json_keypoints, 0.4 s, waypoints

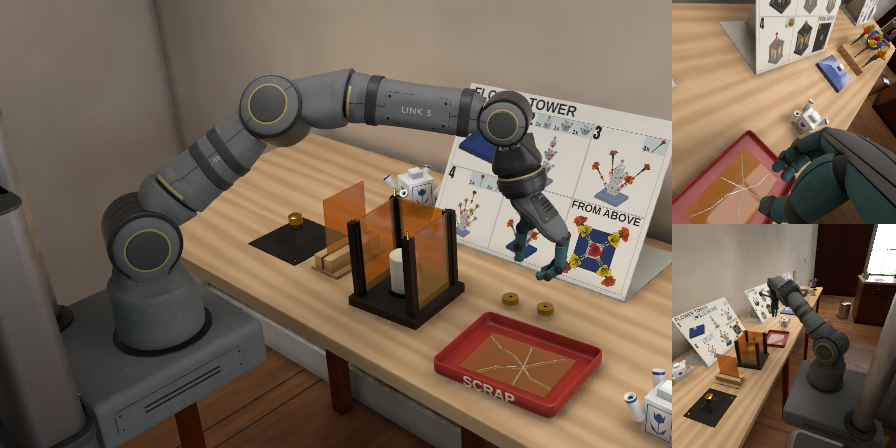R 448 -388 178, -4 35 -94, 12 -93 -35, 26, tips 12 20 104, 20 58 105, 5 59 105. Base. Camera -400 -1030 793, 55 70 -45, 75 -66 -10
{"arm": {"points": [452.6, -430.0, 289.8, 445.0, -366.6, 185.7, 450.4, -409.2, 169.5], "thumb": [12.2, 20.1, 104.3], "index": [20.3, 58.2, 105.2], "middle": [5.2, 59.0, 105.5]}, "base": [0.0, 0.0, 0.000]}

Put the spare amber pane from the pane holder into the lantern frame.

{"arm": {"points": [467.0, -254.4, 310.2, 462.0, -204.6, 198.6, 466.7, -249.8, 188.0], "thumb": [12.3, 19.4, 104.4], "index": [20.4, 58.3, 105.2], "middle": [5.2, 59.3, 105.6]}, "base": [0.1, 0.1, 0.000]}
